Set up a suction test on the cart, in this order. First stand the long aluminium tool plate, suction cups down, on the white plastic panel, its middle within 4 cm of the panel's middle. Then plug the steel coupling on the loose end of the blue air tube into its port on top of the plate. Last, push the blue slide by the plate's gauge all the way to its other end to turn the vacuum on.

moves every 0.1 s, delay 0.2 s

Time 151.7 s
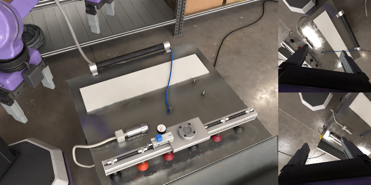C552 R438621337500600500540500592094e372580287 L468632428500600500540500592094e413619475

hold
L504503495501504500500
L511509488502511501500
L521516479504521502500
L529522471505529503500
L534526465505535504500
L536529462505538504500
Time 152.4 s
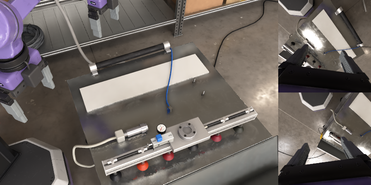C552 R438621338500600500540500592094e372580288 L473636423498600504556498583094e417615472

L537529461506540504500
L537529461506540503500
L538529461506540503500
L538529462506539503500
L539529462506539503500
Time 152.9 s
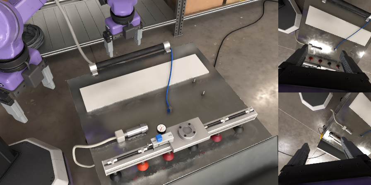C552 R438621337500600500540500592094e372580288 L488648408496599514591497542094e429608456

L539529462506538502500
L540529461506538500500
L541529461506539498500
L541529461506539497500
L542529461506540496500
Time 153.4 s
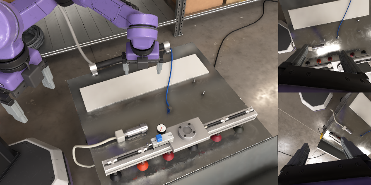C552 R438621337500600500540500592094e372580288 L504660392503597523599499490094e440608436

L542528460506540495500
L542528460506540494500
L541528459506540494500
L541528460506540494500
L539529461505538494500
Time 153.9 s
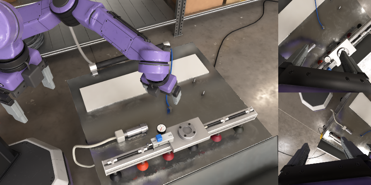C552 R438621337500600500540500592094e372580288 L521671376522594525579498439094e446614418

L536530464505534495500
L530533470504528496500
L524536476503522496500
L517536484502515497500
L511533491501509497500
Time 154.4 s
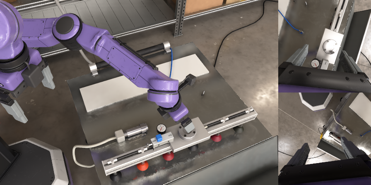C552 R438621337500600500540500592094e372580288 L534684362536592518544500410094e447626403

L506523496
L502513498500502499500
hold
hold
hold
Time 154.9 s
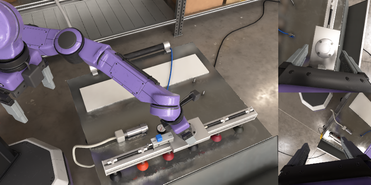C552 R438621338500600500540500592094e372580288 L537694360539591515537500407094e447632399

L502504501
L503510501
L503516501
L502519501
L501520501
L500519500
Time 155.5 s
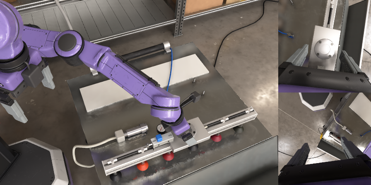C552 R438621337500600500540500592094e372580287 L538697360539591515537500407094e447635397

L500517500
L500514500
L500509500
hold
hold
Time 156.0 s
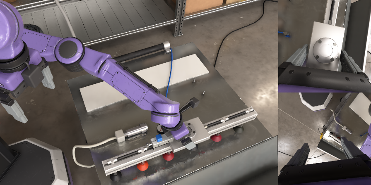C552 R438621337500600500540500592094e372580287 L538704360539591515537500407094e446639396

L500500500
L500500500500500500460
L500500500500500500460
L500500500500500500490
L500500500500500500490
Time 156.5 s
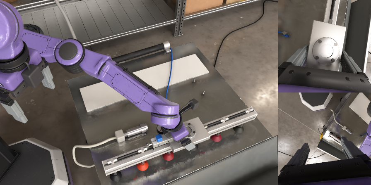C552 R438621337500600500540500592094e372580287 L538705360539591515537500407090e446639395

L500500500500500500490
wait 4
L500492500
L500483501
L499472502
L498460504
L496454508
L493451514
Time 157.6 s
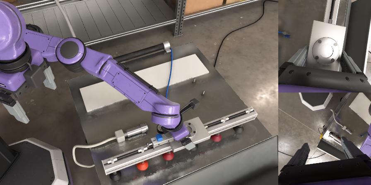C552 R439621337499600500540500592094e372580288 L538703361538591515536501407090e447638397

L490459525
L487468536
L483479547
L480485555
L478489560
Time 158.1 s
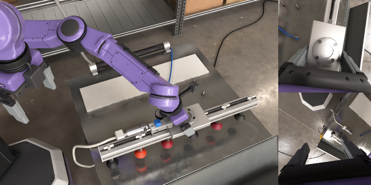C552 R438621337499600500540500592094e372580287 L536689367539591516536500407090e448627410

L478490561
L477492562
L477491562
L477492562
L478491562
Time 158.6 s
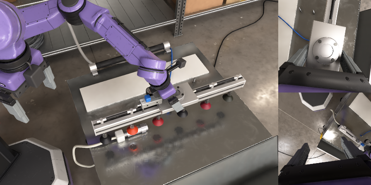C552 R438621338499600500540500592094e372580287 L527687394539591515536500407090e442621442

L478492561
L478492561
L477492561
L477492561
L478493559
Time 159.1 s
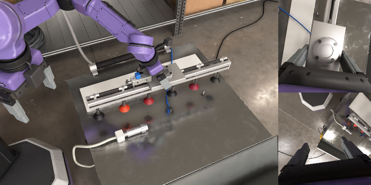C552 R438621338499600500540500592094e372580287 L519687419539591515536500407090e429624463

L480495556
L483500548
L486505539
L489511528
L492514519
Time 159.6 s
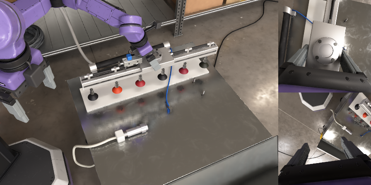C552 R438621338499600500540500592094e372580287 L511689443539591515536500407090e415633476

L495514510
L496512505
L497506502
hold
L498495499
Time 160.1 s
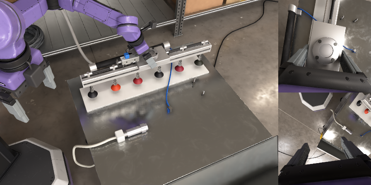C552 R438621338499600500540500592094e372580287 L509697450539591515537500407090e412636478

hold
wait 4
L497492498
L497491498
hold
hold
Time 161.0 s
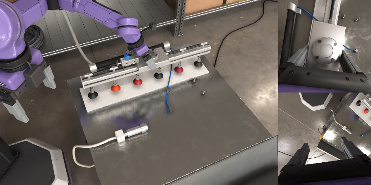C552 R438621338499600500540500592094e372580288 L509698450539591515537500407090e412636478

hold
L498493498
hold
L498494498
L498498498
L498502499
L497506499
L498506499
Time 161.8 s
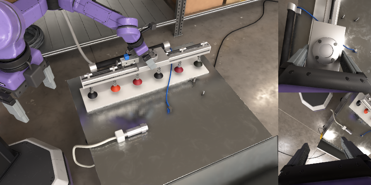C552 R438621338500600500540500592094e372580287 L509698449539591515537500407090e412636478

L498505499
L498502499
hold
hold
hold
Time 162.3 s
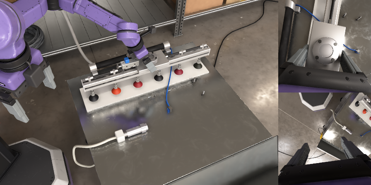C552 R438621338500600500540500592094e372580287 L509702449540590516537500407090e413636478

L499500499500500501514
hold
L498500499
hold
L499500501
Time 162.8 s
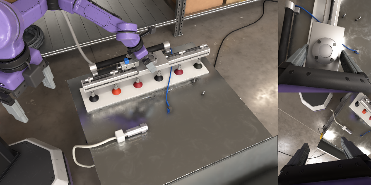C552 R438621337500600500540500592094e372580287 L508702449540590516537500407094e413636478

L499490500
L499477500
L500464499500499500500
L500457499499497500500
L501459498499493501500
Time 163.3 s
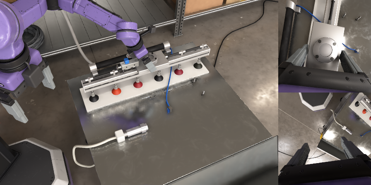C552 R438621337500600500540500592094e372580287 L508698449540590516537500407094e412636478

L502465496499489501500
L503475494499482501500
L504483493498477501495
L504489492497472501500
L504493491497469502500
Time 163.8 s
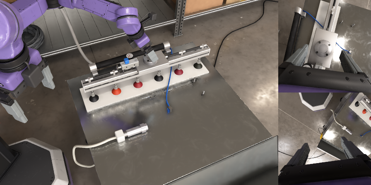C552 R438621338500600500540500592094e372580287 L509684448536591519549499413093e415632476

L504497490496467502500e525484479
L504499489496464502495e525486477
L504500488496462502500
L503500488496461502500
L503500487496460502500
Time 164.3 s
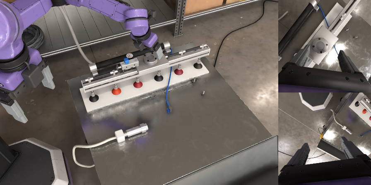C552 R438621337500600500540500592094e372580288 L511682444523593528583497444084e425625468

L503500487496460502495
L504500487496459502500
L504500487496460502500
L503501486496460502500
L503501485496461502495
